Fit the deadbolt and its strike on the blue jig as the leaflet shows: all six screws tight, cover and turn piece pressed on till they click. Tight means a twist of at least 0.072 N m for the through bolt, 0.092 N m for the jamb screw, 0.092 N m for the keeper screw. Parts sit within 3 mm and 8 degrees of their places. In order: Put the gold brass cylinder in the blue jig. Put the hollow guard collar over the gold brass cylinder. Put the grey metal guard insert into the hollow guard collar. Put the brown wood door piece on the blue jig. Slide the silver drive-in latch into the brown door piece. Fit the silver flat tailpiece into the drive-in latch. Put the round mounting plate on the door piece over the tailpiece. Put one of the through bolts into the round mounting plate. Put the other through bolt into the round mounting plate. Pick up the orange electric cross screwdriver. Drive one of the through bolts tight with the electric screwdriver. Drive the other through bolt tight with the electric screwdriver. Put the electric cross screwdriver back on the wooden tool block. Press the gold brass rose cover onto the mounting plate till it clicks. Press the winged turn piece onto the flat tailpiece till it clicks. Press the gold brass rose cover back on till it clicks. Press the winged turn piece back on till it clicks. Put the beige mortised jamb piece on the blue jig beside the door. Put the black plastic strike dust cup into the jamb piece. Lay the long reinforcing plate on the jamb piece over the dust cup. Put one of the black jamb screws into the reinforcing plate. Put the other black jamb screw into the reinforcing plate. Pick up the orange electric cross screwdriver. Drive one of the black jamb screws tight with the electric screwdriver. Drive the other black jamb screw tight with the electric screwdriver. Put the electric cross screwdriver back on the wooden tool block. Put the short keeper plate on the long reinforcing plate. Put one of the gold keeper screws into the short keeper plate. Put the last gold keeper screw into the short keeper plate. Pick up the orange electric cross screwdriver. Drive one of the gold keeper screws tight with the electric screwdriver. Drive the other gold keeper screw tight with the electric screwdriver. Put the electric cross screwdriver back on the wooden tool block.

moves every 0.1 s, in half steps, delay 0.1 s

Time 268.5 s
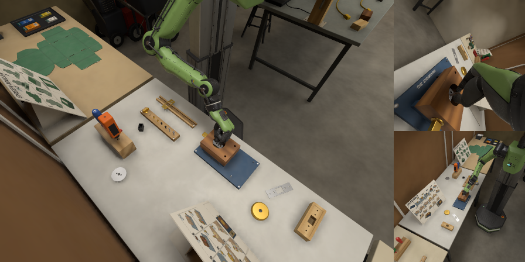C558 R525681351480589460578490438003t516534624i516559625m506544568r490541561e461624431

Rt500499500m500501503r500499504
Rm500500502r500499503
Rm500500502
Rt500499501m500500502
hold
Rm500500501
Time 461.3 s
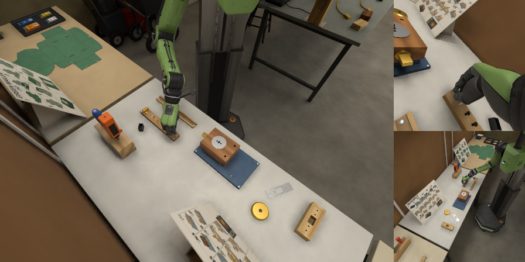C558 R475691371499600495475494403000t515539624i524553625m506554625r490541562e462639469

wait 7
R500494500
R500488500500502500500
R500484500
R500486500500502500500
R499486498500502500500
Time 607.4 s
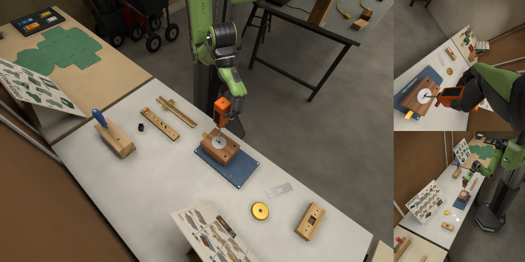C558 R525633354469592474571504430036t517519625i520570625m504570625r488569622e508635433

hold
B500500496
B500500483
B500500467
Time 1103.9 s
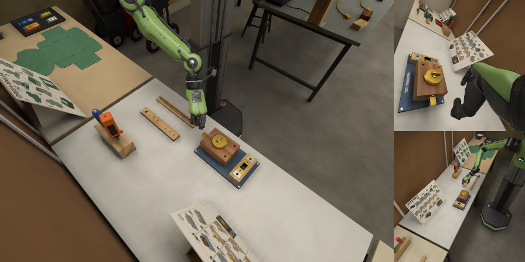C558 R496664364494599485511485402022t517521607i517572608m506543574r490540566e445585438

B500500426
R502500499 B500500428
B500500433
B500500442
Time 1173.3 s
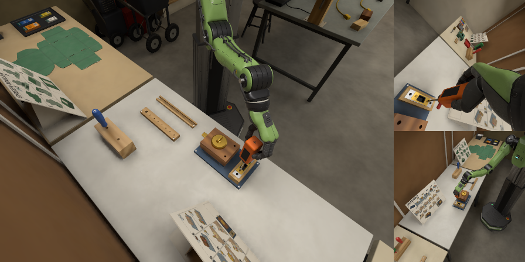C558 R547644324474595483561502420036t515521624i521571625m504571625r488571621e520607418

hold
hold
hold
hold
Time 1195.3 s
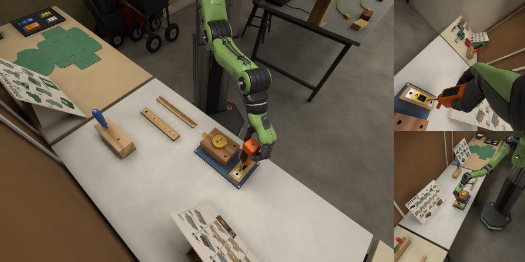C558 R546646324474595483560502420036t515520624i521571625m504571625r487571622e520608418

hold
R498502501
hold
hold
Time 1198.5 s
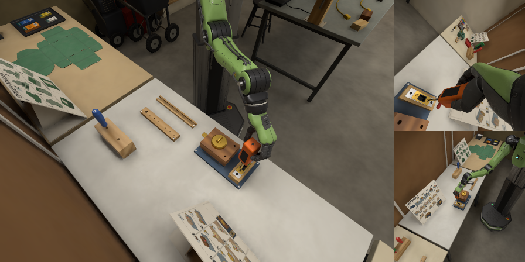C558 R546647324474595482561502420036t515520624i521571625m504571625r487571621e520608419

hold
hold
hold
hold
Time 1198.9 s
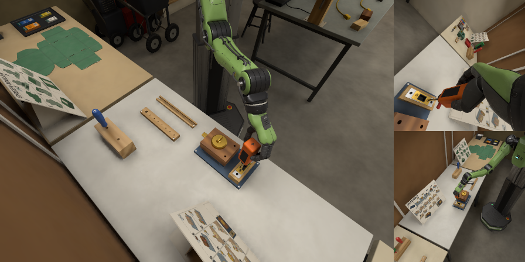C558 R546647324474595482561502420036t515520624i521571625m504571625r487571621e520608419

hold
Rt507537487
hold
hold
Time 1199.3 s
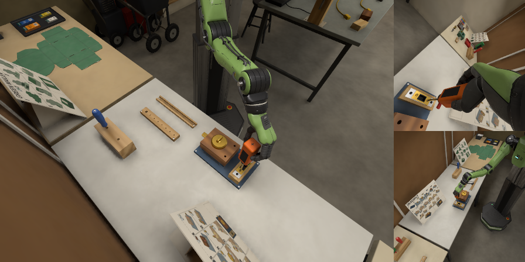C558 R546647324474595482561502420036t515520624i521571625m504571625r487571621e520608419

hold
hold
hold
hold
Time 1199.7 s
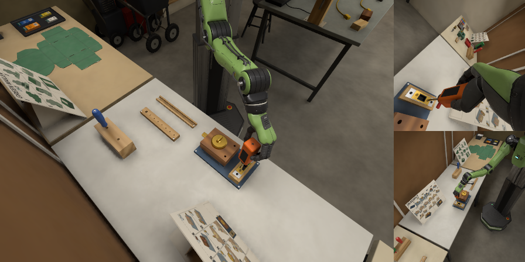C558 R546647324474595483561502420036t516520624i521571625m504571625r487570621e520608418

hold
hold
hold
hold
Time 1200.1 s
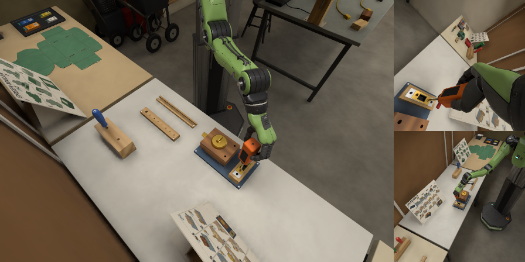C558 R546647324474595483561502420036t517520624i521571625m504571625r487570621e520608418

hold
hold
hold
hold
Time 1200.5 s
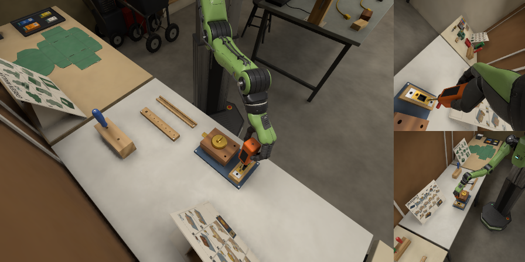C558 R546647324474595483561502420036t516520624i521571625m504571625r487570621e520608418

hold
hold
hold
Rt503537487i499479493
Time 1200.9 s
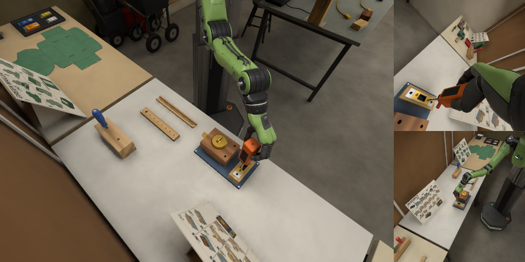C558 R546647324474595483561502420036t516520624i521571625m504571625r487570621e520608418

hold
hold
hold
hold
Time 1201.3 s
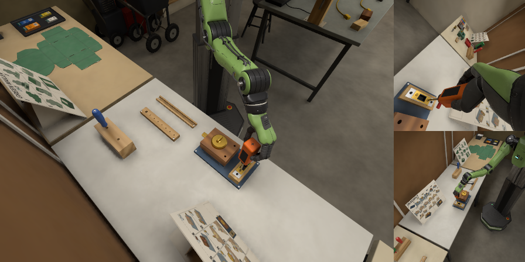C558 R546647324474595483561502420036t515520624i520571625m504571625r487571621e520608418

R499508498
hold
hold
hold
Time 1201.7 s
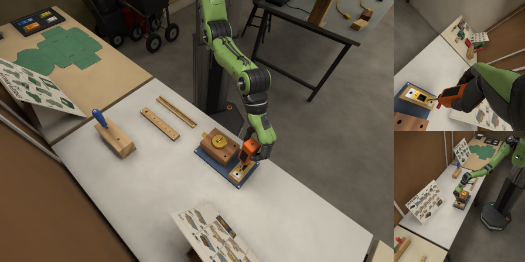C558 R546647324474595483561502420036t515520624i520571625m504571625r487571621e520608418

hold
hold
hold
hold
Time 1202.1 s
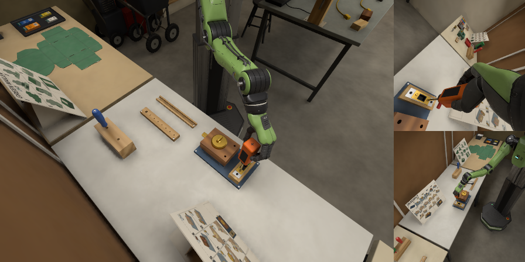C558 R546647324474595483561502420036t515520624i520570625m504571625r487571621e520608418

hold
hold
R500506500
R499500498
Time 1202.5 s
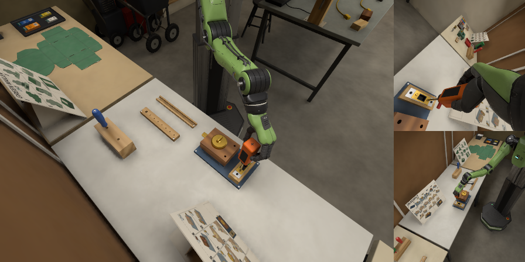C558 R546647324474595483561502420036t515520624i519570625m504571625r487571621e520608418

R499498498
R500498500
hold
hold
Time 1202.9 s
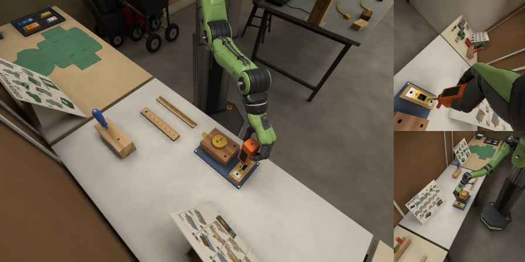C558 R546647324474595483560503420036t516520624i519571625m504571625r487570621e520608419

R501498497
hold
hold
R500492500
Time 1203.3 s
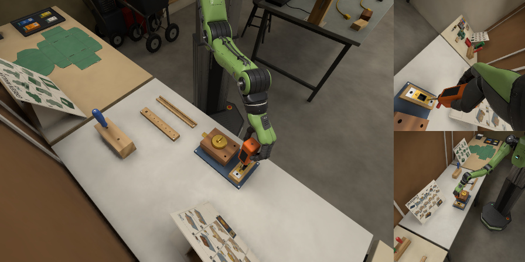C558 R546647324474595483560503420036t516520624i519571625m504571625r487570621e520608418

R500486500
R503480501
R506478505t501537487i501479494m500492498r500495499
R512478511500496500500
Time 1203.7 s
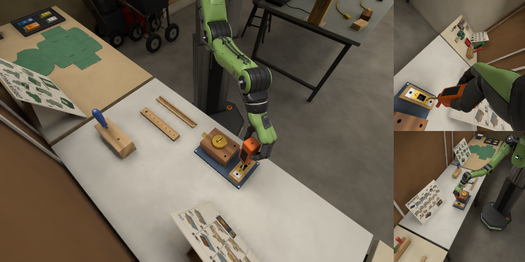C558 R546644324474595483560502420036t517520624i519571625m504570625r487570621e520608418

R514480519500494500500
R521480525500494500500
R524482530500492500500
R527486531500490500500t500537487m501491497
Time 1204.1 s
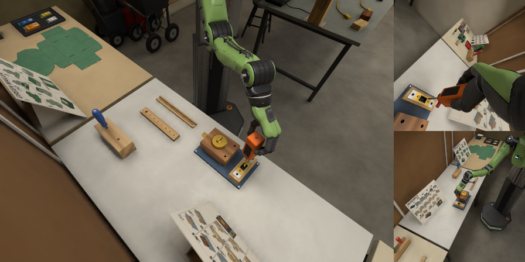C558 R550641328475595482563502423036t517520624i521571625m504571625r487570622e522610421

R527492531500490500500
R521498525500492500500
R516504518500494500500
hold
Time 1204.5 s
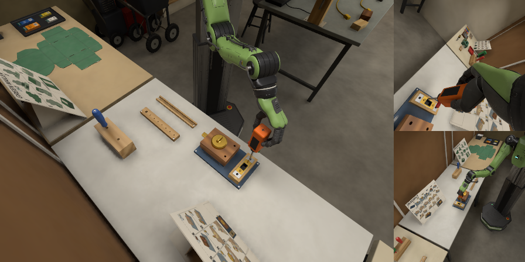C558 R555640334476595480568502427036t517520624i521571625m505571625r487570622e524612425

hold
hold
Rt499537487m500491497r501494498
hold
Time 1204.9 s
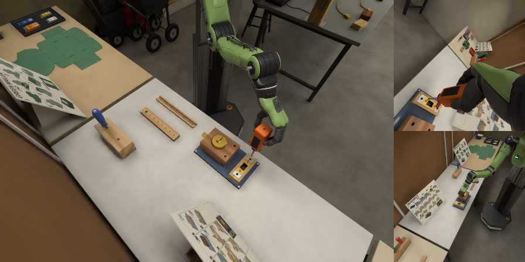C558 R555640334476595480569502428036t516520624i521571625m505571625r487570622e524612425

hold
hold
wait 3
R501500502499498503500
R501502502499496503500
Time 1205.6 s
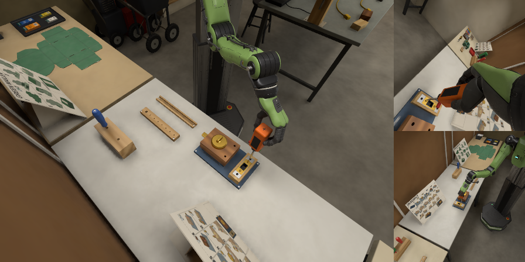C558 R555640334476595480569502428036t515520624i521571625m504571625r488570622e524612425

R501502502499496503500
R501500502499496503500
R503502501499496503500
R503502501499496503500
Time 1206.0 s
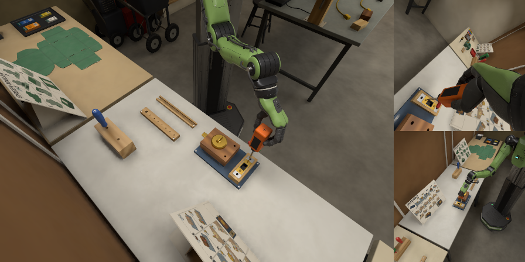C558 R555641334475594478571503430036t515520624i521571625m504571625r488570622e524612425

R503504501499496503500
R501506502
hold
hold
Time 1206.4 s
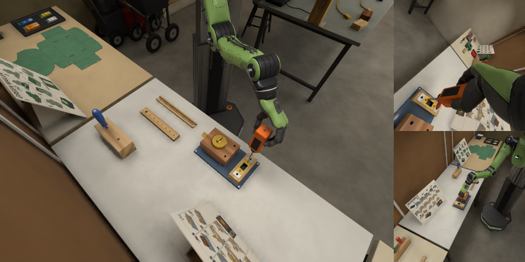C558 R556643334474594478573504431036t515520624i521571625m504571625r488570622e524613426

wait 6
R500498500
R499500498
R499500498
hold
